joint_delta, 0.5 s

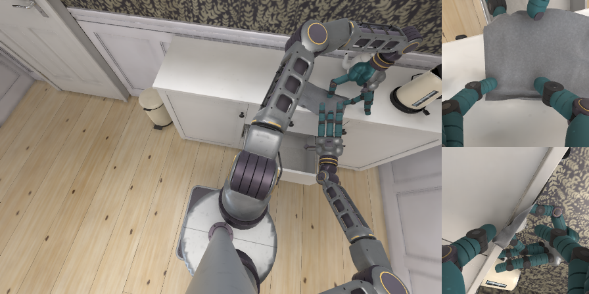R joints -8 107 42 81 108 32 127, 469 686 855, 7 100 1, -48 3 88, 74, tips 0 -52 232, 37 160 210, 0 50 235, -37 164 206. L joints -100 -56 -110 67 -70 88 -31, 502 817 894, -12 -5 -99, -97 23 11, 71, tips 0 51 232, 37 -161 210, 0 -48 235, -37 -164 206. Torso joints 56. Camera -36 63 1733, -8 36 -93, 98 19 0

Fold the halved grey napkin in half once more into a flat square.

R511472503532519498467501t500500500i500505495m500500500r500500501 L499500499499499501500501i500496496m500500501r500500501
